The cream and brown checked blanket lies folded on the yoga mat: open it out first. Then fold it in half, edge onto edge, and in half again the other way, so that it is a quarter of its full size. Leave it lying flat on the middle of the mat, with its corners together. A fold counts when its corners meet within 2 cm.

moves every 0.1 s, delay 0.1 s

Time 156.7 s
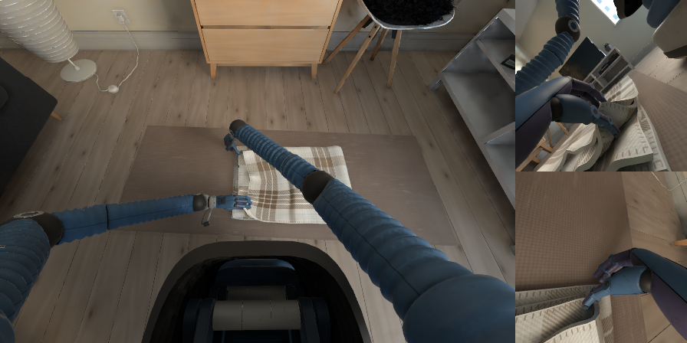C566 R472733388521596483427527563045t515512644i523571642m506571642r489572637e554636295 L488729302569572504428570496042t515488644i523431642m506430642r490430637e357625259

R497488504497498496500e485484514 L483496497t500499500i500500499r499500500
R497487505497498496500e484482514 L482496495i500499500
R497486505497498496500e483482513 L481497494i500499500r500499500
R498488504497498496500e483484511 L482498493
R498489503497499497500e484486510 L483498494
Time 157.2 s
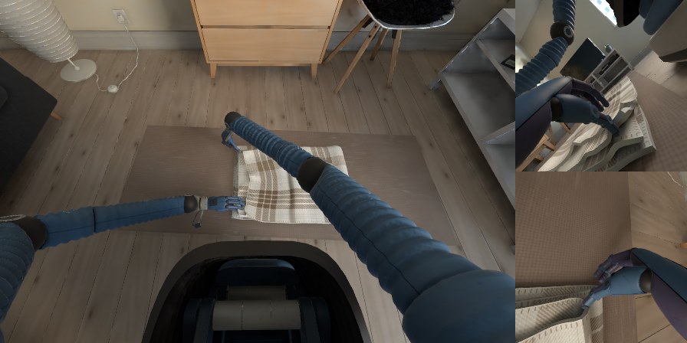C566 R470727391529593478427536559045t515512644i523571642m506571642r489572637e549628302 L478728300570572504428570496041t514486644i523431642m506431642r489430638e351621256

R498490502498499498500e487487508 L485498494
R500491502498499498500e489488507 L489498494
Re490491505 L493499496
R500496500 L496499498
R501496500500500500500
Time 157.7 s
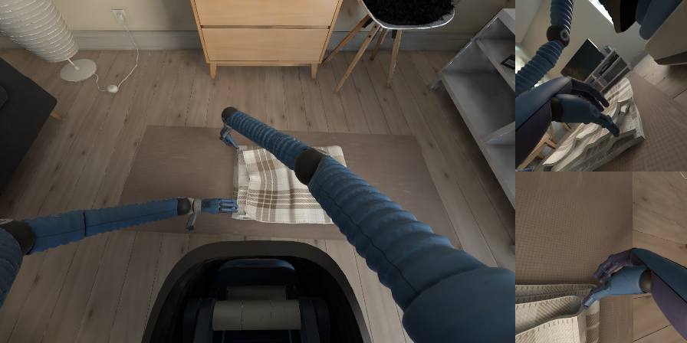C566 R470724391532591475428541556045t515512644i523571642m506571642r489572637e546622307 L472728298570572504428570496040t514486644i523431642m506431642r490430638e348618253

hold
hold
hold
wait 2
R500498500
L501499501
